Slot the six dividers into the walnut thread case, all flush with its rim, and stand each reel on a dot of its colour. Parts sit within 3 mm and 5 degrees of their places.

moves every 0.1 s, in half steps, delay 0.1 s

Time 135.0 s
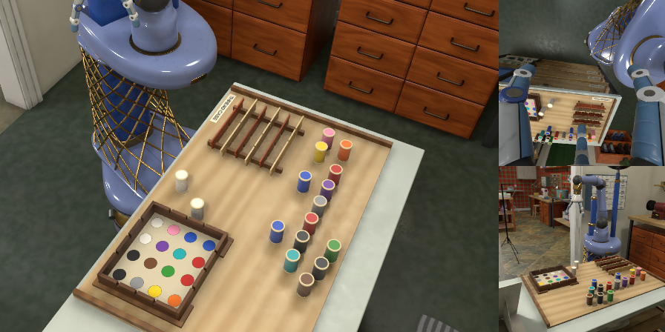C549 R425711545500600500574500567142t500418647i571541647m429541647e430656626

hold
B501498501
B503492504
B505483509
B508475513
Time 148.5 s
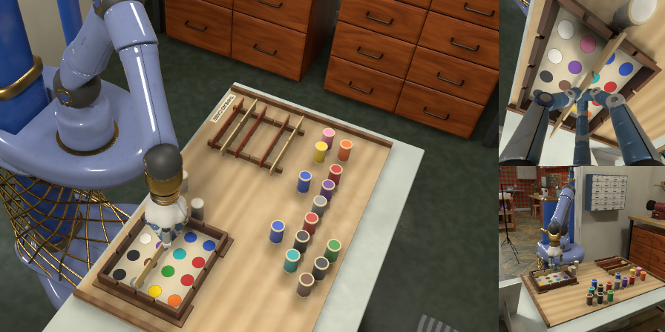C549 R469775428498600498591501457000t500490646i505504645m495504646e446665492

R500508500e513504504
R501508503
R499510502
R499510502497500501500
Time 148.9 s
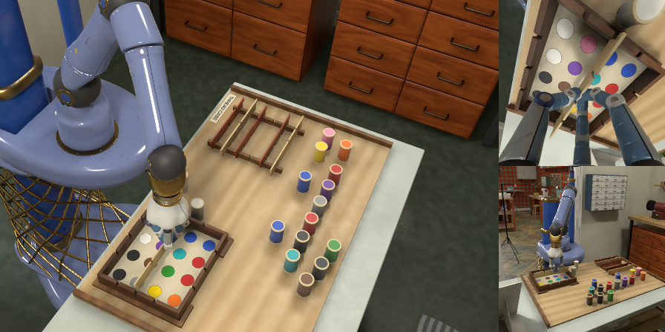C549 R470777428496600496590502457000t500490646i505504645m495504646e448666493

R501508503
R501506504500500500500
R501506503503500499500
R500506500503500499500
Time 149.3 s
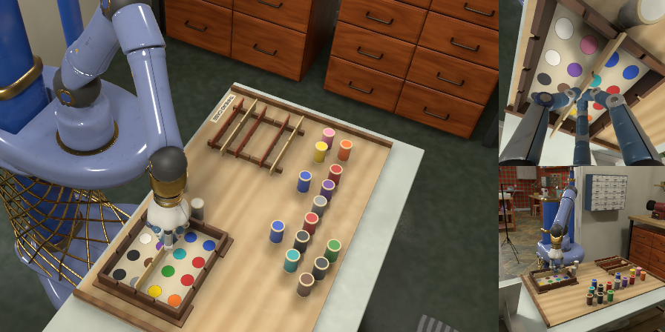C549 R470778429496600496590502457000t500490646i505504645m495504646e449667493

R500508500503500499500
R500508500503500497500
R500510500
R500510500
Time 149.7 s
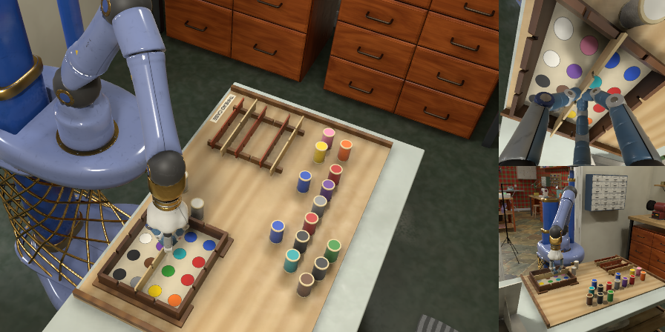C549 R470780429497600498590501457000t500490646i505504645m495504646e449667491

R500510500
R500510500502500501500
R500510500
R498510499
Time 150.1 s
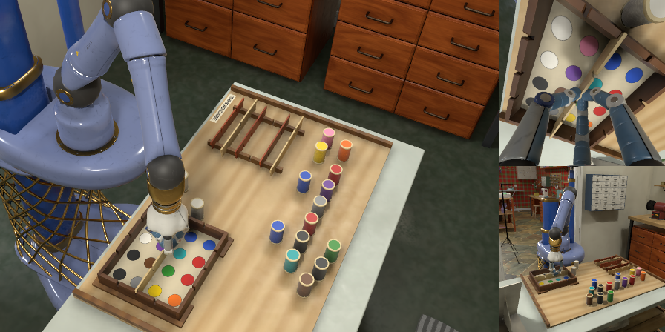C549 R470783429497600498591502458000t500490646i505504645m495504646e450668490

R498506499
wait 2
R500500500t500516491i482489486m519488485
R501500498t500503499i496498498m504498498
R503498499t500499500i501500500m499500500
Rt500499500i501500500m499500500
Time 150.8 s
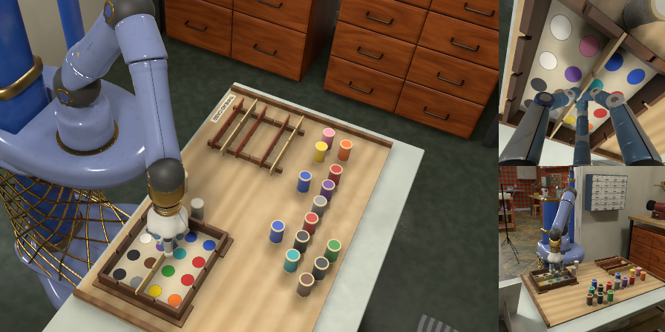C549 R470784428497600499590502457001t500489646i506505645m495505646e451669489

R503498499t500499499i501500499m499500499
R503494499t500498499i501501499m499501499
R500474500t500494499i506503500m492504499
R501452504t500497500i504502501m495503500
